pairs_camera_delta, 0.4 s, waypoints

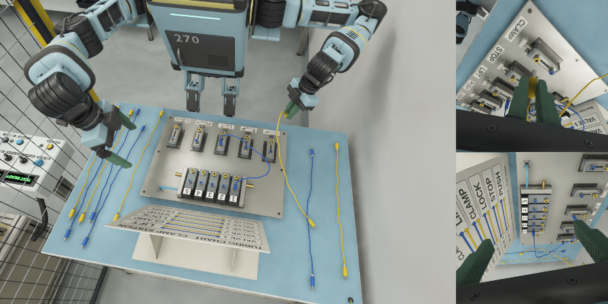R -265 -20 675, 36 45 82, -9 -86 51, 110. L 222 -139 929, -32 58 75, 36 81 -47, 11. Base. Camera 911, 1 -51 -86

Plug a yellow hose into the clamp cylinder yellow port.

R: position x=+0 y=+0 z=+0 | L: position x=-26 y=+26 z=+7 rotation rx=-3.8 ry=-4.3 rz=+25.0 grip=-11 | base forward=+0 left=+0 turn_left=+0.0
